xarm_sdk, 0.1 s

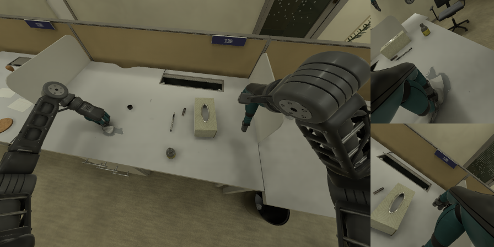R 495 -129 1001, 0 0 -100, 100 0 0, 96, tips 15 -12 123, 21 106 124, 4 106 125, -13 107 122. L 481 490 765, 0 0 -100, 1 100 0, 0, tips 15 -38 125, 21 -51 126, 3 -49 125, -12 -47 122. Base. Head 10 58. Camera 228 12 1320, 52 9 -85, 18 -98 0
right.set_servo_cartesian([494.8, -129.2, 1000.9, 180.0, 0.0, 90.0])
right.set_gripper_position(850)
right.move_thumb(14.9, -12.0, 123.1)
right.move_index(21.1, 105.6, 124.2)
right.move_middle(3.9, 106.3, 125.3)
right.move_ring(-12.6, 106.7, 121.6)
left.set_servo_cartesian([481.4, 489.8, 765.2, 180.0, 0.0, 179.7])
left.set_gripper_position(0)
left.move_thumb(14.5, -38.2, 124.9)
left.move_index(20.9, -51.4, 125.8)
left.move_middle(3.4, -48.7, 125.4)
left.move_ring(-12.4, -47.3, 121.9)
base.move(0.0, 0.0, 0.0)
head.move(10.1, 58.4)

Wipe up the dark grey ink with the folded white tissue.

right.set_servo_cartesian([494.6, -129.2, 1000.9, 180.0, 0.0, 90.0])
left.set_servo_cartesian([481.1, 489.8, 764.2, 180.0, 0.0, 179.7])
left.move_thumb(16.2, -53.2, 119.7)
left.move_index(19.9, -41.1, 121.8)
left.move_middle(4.1, -44.6, 123.3)
base.move(-0.1, 0.0, 0.0)
